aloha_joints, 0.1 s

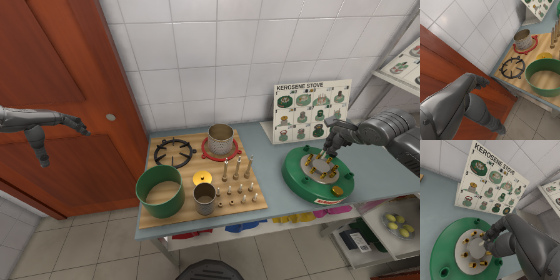R joints 49 66 -45 104 50 -75 48, 502 -393 186, 0 1 -100, 96 -28 -1, 0, tips 15 38 124, 24 52 126, 7 51 125, -10 42 58, -22 41 53. L joints -1 67 39 123 83 -96 7, 332 416 313, 1 0 -100, -97 26 -1, 96, tips 15 12 123, 21 -106 124, 4 -106 125, -13 -107 122, -28 -104 102. Torso joints 388. Base. Head 5 45. Camera 71 7 633, 70 6 -71, 9 -100 0
[-0.022, 1.170, 0.675, 2.150, 1.442, -1.673, 0.117, 1.00, 0.015, 0.012, 0.123, 0.021, -0.106, 0.124, 0.004, -0.106, 0.125, -0.013, -0.107, 0.122, -0.028, -0.104, 0.102, 0.862, 1.146, -0.787, 1.812, 0.871, -1.301, 0.841, 0.00, 0.015, 0.038, 0.124, 0.024, 0.052, 0.126, 0.007, 0.051, 0.125, -0.010, 0.042, 0.058, -0.022, 0.041, 0.053, 0.388, 0.000, 0.000, 0.000, 0.087, 0.787]

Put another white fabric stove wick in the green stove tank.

[-0.022, 1.171, 0.675, 2.149, 1.442, -1.673, 0.117, 1.00, 0.015, 0.012, 0.123, 0.021, -0.106, 0.124, 0.004, -0.106, 0.125, -0.013, -0.107, 0.122, -0.028, -0.104, 0.102, 0.897, 1.115, -0.776, 1.676, 0.824, -1.329, 0.862, 0.00, 0.016, 0.045, 0.122, 0.023, 0.048, 0.125, 0.006, 0.048, 0.124, -0.010, 0.041, 0.058, -0.021, 0.041, 0.053, 0.388, 0.000, 0.000, 0.000, 0.087, 0.787]
